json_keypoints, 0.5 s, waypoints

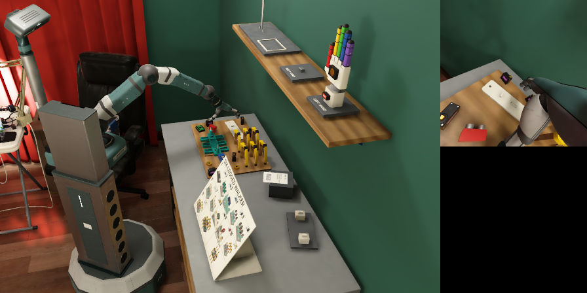R 601 -445 97, 3 11 -99, 65 -75 -6, 96, tips 15 -36 106, 21 130 107, 4 131 109. Base. Camera -1180 -1104 1258, 76 29 -58, 36 -93 0
{"arm": {"points": [597.0, -458.1, 216.1, 563.0, -401.1, 100.5, 638.8, -488.6, 93.3], "thumb": [15.0, -36.4, 106.2], "index": [21.2, 130.0, 107.1], "middle": [3.9, 130.5, 108.5]}, "base": [0.0, 0.0, 0.000]}

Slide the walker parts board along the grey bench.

{"arm": {"points": [654.7, -523.7, 189.6, 626.2, -461.4, 75.3, 696.4, -553.3, 66.6], "thumb": [15.0, -36.9, 105.7], "index": [21.2, 130.4, 107.9], "middle": [4.0, 129.9, 108.5]}, "base": [0.4, 0.0, 0.000]}
